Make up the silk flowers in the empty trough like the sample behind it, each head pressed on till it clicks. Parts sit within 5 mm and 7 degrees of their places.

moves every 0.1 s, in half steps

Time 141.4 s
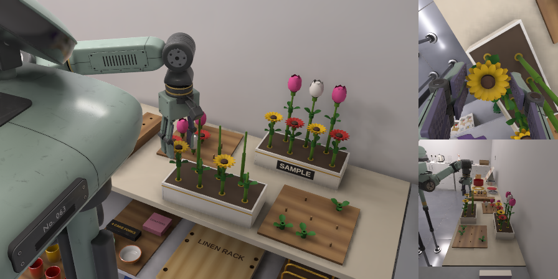C534 R490661481500600500582500557053e401615480

R500518500
hold
R500514500
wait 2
R500508500
R500502500500500500510
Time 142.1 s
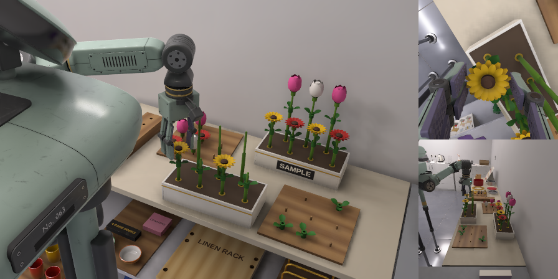C534 R490661480500600500582500557053e401616480

R500500500
hold
hold
hold
R501496502
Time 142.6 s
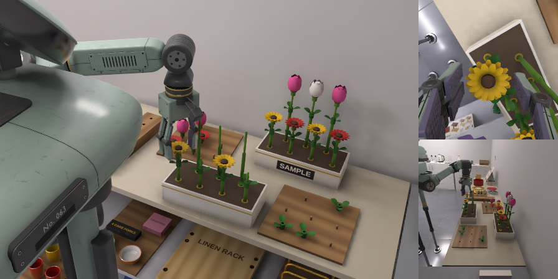C534 R490661480500600500582499557063e401616480

R501490502
R498476501
R495466505
R484474525
R470490550500502500500
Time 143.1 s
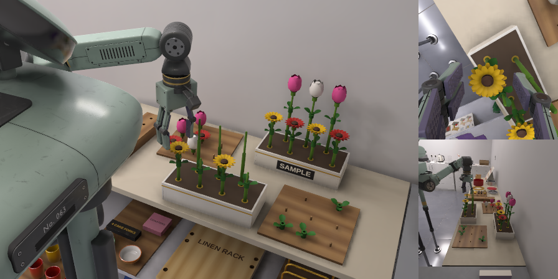C534 R488655484500600500582499557063e400614479

R460514572498506501500
R457530589500508500500
R467540597500508500500e484530501
R476544600501508502500e498502499
R493544602502506501500e515498508
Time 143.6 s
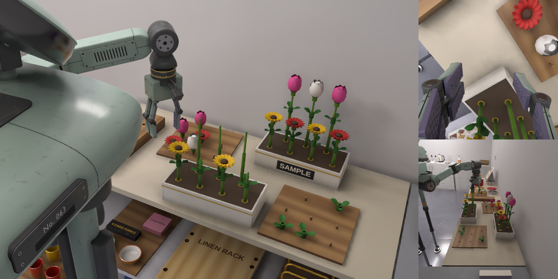C534 R479664509500600499586501551063e396621479

R508540602502506501500
R520544600502508499500
R526546590502508499500
R522542564
R515538539
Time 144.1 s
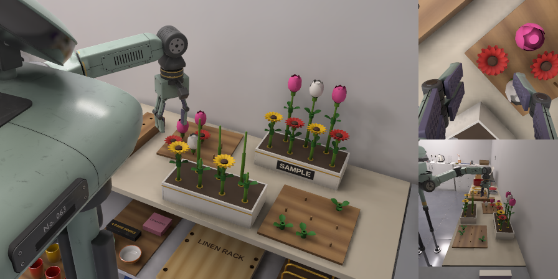C534 R484675531500600499588501547063e406626486

R509522516
R504506505
hold
hold
R502522499
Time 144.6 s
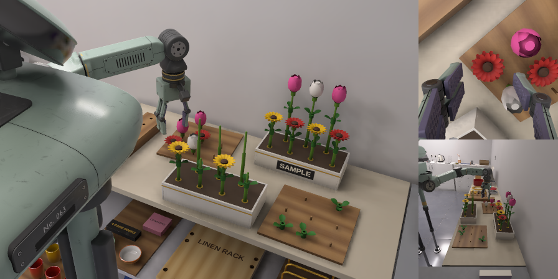C534 R484677533500600500588500547063e407628487

R501544498
R501552498500502500500
R500546500
R500534500
R500522500
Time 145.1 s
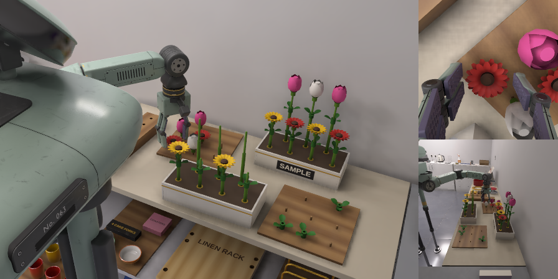C534 R484689532500600500589500546063e406633488

R500510500
R500504500
hold
R500502500500500500479
hold
